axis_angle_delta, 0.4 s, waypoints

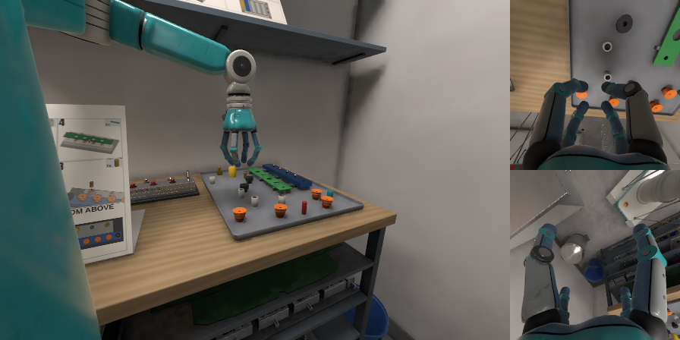R 448 -181 1047, 0 0 -100, 0 100 0, 126, tips 0 -73 123, 72 0 123, 0 72 123, -72 0 123. L 423 469 1013, -1 -2 -100, 82 57 -1, 31, tips 0 22 123, 22 0 123, 0 -22 123, -23 0 123. Base. Head 50 15. Camera 137 72 1119, 62 74 -26, 77 -64 0

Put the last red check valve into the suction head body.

right position: 0.0 0.0 0.0; rotation: 0.39 0.91 0.13 0.1; thumb: 0.0 0.0 0.0; index: 0.0 0.0 0.0; middle: 0.0 0.0 0.0
left position: 7.9 -12.2 -2.0; rotation: 0.02 -0.05 -1.00 16.0; gripper: 3.1; thumb: 0.0 0.0 0.0; index: 0.0 0.0 0.0; middle: 0.0 0.0 0.0; ring: -0.1 0.0 0.0
base: 0.0 0.0 0.0
